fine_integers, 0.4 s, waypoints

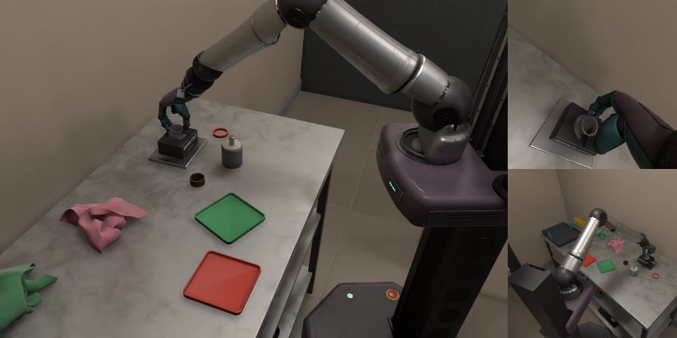R 652 -297 86, -2 -3 -100, 89 -45 -1, 35, tips 15 19 125, 24 70 125, 7 69 126, -10 42 59, -22 41 53. Base. Camera 482 784 766, -4 -79 -61, -100 4 2
65217,-29693,8553,26613,16397,-557,3542,1498,1916,12485,2397,7001,12518,667,6915,12555,-982,4199,5866,-2171,4053,5345,0,0,0

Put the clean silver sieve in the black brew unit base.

65213,-29663,9133,26628,16411,-567,6076,1484,830,12379,2395,8316,12515,663,8717,12464,-982,4199,6116,-2171,3953,5645,0,15,0
